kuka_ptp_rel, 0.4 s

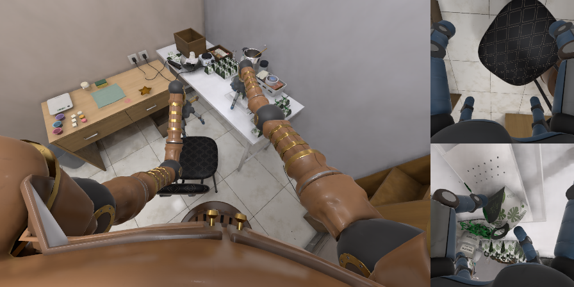R joints -13 62 2 27 -10 -67 -53, 1002 -68 789, 39 -4 -92, 37 92 11, 77, tips 0 -48 178, 144 0 159, 0 48 178, -142 0 161. L joints 1 24 4 94 -1 -115 88, 703 283 751, 5 -1 -100, 5 -100 1, 195, tips 0 110 179, 110 0 179, 0 -110 179, -110 0 179. Torso joints 294. Camera 105 10 1522, 50 7 -86, 13 -99 0

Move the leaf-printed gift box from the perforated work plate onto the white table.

R: PTP_REL {A1 0.01, A2 0.07, A3 -0.01, A4 -0.24, A5 -0.01, A6 0.17, A7 0.03}
R: GRIP(67.1)
R: SET_thumb({thumb_x 0.0, thumb_y 6.3, thumb_z 0.5})
R: SET_index({index_x 1.9, index_y 0.0, index_z -1.8})
R: SET_middle({middle_x 0.0, middle_y -6.1, middle_z 0.3})
R: SET_ring({ring_x 0.0, ring_y 0.0, ring_z -0.2})
